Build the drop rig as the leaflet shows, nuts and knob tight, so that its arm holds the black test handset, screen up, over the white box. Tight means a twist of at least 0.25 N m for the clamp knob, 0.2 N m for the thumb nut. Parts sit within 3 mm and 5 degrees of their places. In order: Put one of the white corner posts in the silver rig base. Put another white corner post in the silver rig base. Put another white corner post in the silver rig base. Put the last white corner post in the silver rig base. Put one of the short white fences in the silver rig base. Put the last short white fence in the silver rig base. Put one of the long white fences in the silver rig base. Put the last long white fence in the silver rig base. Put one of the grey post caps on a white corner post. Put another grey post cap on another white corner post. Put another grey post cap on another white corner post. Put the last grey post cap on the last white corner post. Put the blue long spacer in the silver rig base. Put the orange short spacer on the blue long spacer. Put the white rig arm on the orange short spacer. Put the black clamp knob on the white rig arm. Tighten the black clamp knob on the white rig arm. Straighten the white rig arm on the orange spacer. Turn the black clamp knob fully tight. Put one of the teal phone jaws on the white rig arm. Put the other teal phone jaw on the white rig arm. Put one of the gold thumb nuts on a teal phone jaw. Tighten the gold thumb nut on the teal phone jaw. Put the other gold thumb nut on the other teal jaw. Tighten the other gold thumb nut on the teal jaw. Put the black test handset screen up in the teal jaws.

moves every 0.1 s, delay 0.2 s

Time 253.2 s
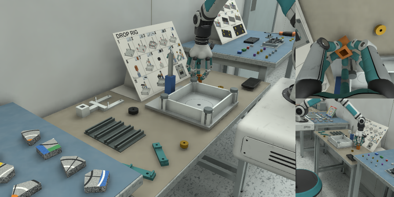C526 R558607531500600501492501400030t500476647i521494647m512519646r488518646l478493646e578488448

Ri483504491r508486492
R501498499t500514494m493485492l515504492
R501496499i482505491r508485492
R501489499t500514493i482505490l516504491
R501479498t500515493i481505490m493484492
R500469497i481505489m493484491r508484491l517505491
R500459495i480505489
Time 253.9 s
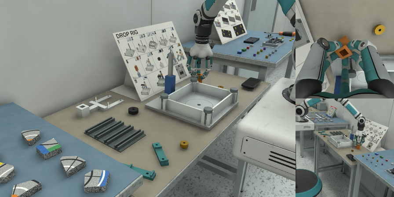C526 R558606531500600501492501400030t500476647i521494647m512519646r488518646l478493646e578487447

R497454494500503500500t500516492m492483491
R493453493500506500500t500517491i478506487m491482489r510482489l519505489
R488456491500510500500
R484459488500515500500
